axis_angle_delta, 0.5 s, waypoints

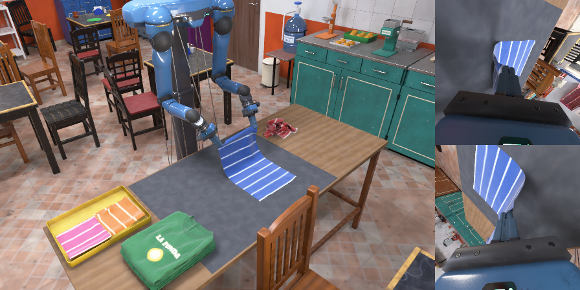R 446 -149 979, 45 43 -78, -57 -53 -62, 2. L 447 126 978, 61 -18 -77, 78 0 62, 2. Base. Camera 1600 -1104 1981, -64 52 -56, 65 76 -3

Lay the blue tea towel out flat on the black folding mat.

right position: -11.1 -0.2 -10.9; rotation: -0.73 0.68 -0.12 3.1; gripper: 0.0
left position: -10.9 0.1 -11.0; rotation: -0.03 1.00 -0.03 3.1; gripper: 0.0
base: 0.0 0.0 0.0
